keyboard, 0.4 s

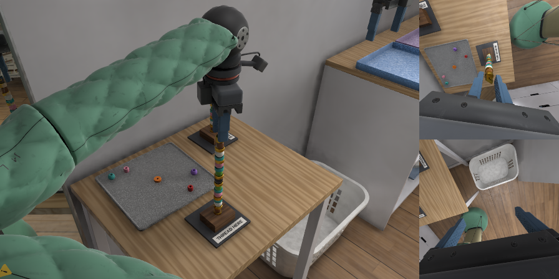R 481 348 972, 0 100 0, 80 0 60, 110. L 26 431 607, 0 100 -1, 28 -1 -96, 25. Base. Camera 712, 1 60 80, 100 -1 0

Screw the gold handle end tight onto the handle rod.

L> q46 j1
